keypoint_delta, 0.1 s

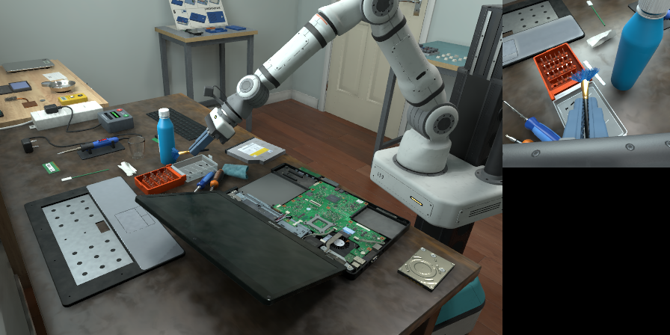R -145 479 947, -70 69 -18, -25 0 97, 6. Base. Camera 546, 1 49 87, 100 -2 0

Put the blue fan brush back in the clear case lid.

R501498500495498506498498495
